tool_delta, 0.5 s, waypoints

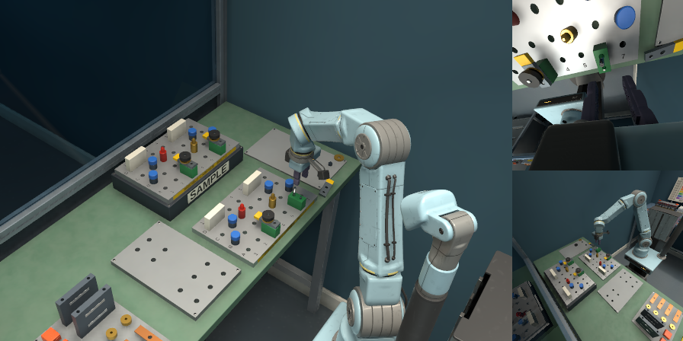R 159 1080 1208, -2 100 1, 61 1 79, 33. Base. Camera 2070, 2 66 75, 100 -4 0

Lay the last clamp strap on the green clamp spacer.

R496595524506504589500 B500501500
